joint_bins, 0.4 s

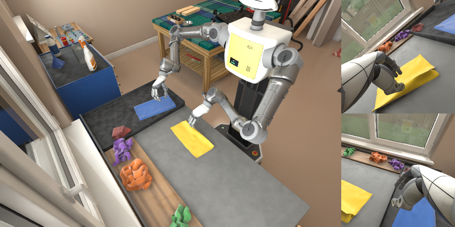R joints 10 76 -42 130 24 -35 82, 522 -290 166, 8 44 -90, 100 1 9, 37, tips 14 24 134, 25 77 136, 6 77 136, -11 77 131. L joints 48 23 -96 121 -2 -102 107, 451 -32 78, 16 0 -99, -99 4 -16, 26, tips 15 -30 134, 25 -71 136, 6 -72 135, -11 -72 131. Torso joints 791. Base. Camera 1025 611 1061, -37 -59 -72, -81 58 -7

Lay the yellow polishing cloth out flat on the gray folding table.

173 151 95 100 225 183 93 90 128 128 128 128 128 128 128 128 128 128 128 128 130 103 133 97 143 139 124 64 128 128 128 128 128 128 128 128 128 128 128 128 129 128 128 128
